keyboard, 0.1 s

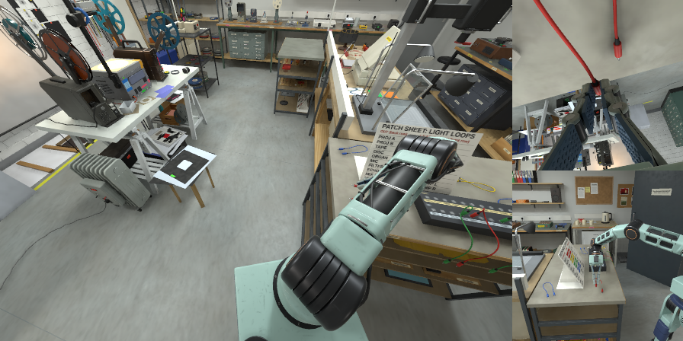R 497 652 467, -62 77 17, -27 0 -96, 10. Base. Camera 1588, 0 76 65, 100 0 0

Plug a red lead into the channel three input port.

> a7 r22 s1 x10
